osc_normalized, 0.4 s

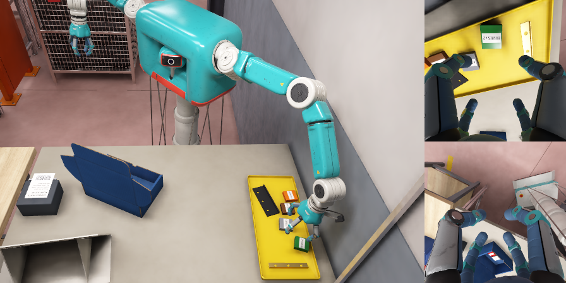R 296 -355 328, 13 0 -99, -49 87 -7, 39, tips 0 -26 123, 27 0 123, 0 26 123, -26 0 123. L 198 765 130, 7 -13 -99, 30 95 -10, 88, tips 0 50 123, 50 0 123, 0 -50 123, -51 0 123. Base. Camera 858 902 1061, -55 -46 -70, -69 72 7

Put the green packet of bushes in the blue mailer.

[0.000, 0.000, 0.000, 0.000, 0.000, 0.000, 0.38, 0.000, 0.000, 0.000, 0.000, 0.000, 0.000, 0.000, 0.000, 0.000, 0.000, 0.000, 0.000, -0.021, 0.065, -0.204, -0.008, -0.004, 0.004, -0.39, 0.000, 0.000, 0.000, 0.000, 0.000, 0.000, 0.000, 0.000, 0.000, 0.000, 0.000, 0.000, 0.000, 0.000, 0.000]
